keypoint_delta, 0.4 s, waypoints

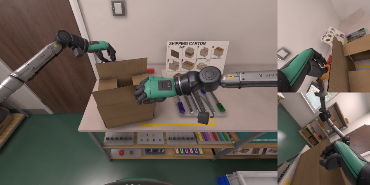R 17 336 270, -40 87 29, -92 -39 -9, 7, tips 15 36 125, 21 58 125, 4 57 125, -12 59 122, -28 61 109. L -142 324 529, 31 93 21, -77 37 -52, 7, tips 15 -36 124, 21 -58 126, 4 -58 125, -13 -59 121, -28 -60 109. Base. Head 0 45. Camera 1414, 0 73 68, 100 0 0

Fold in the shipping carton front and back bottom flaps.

R499499511496499499504502500t500500500i500500499m500500500r500500500l500500500 L504496488t501500500i500500499m500500500r500500501l500500500 B500500500
